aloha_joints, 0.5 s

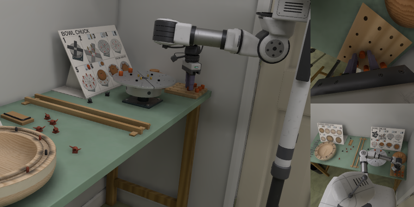R joints -23 93 99 116 -90 -80 44, 599 -252 36, -2 -1 -100, 69 -72 -1, 30. Torso joints 668. Base. Camera 92 1239 468, 39 -86 -32, -90 -44 8
[-0.396, 1.618, 1.733, 2.016, -1.564, -1.391, 0.763, 0.27, 0.668, 0.000, 0.000, 0.000]

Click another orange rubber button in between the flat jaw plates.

[-0.398, 1.627, 1.717, 2.020, -1.578, -1.402, 0.763, 0.00, 0.668, 0.000, 0.000, 0.000]
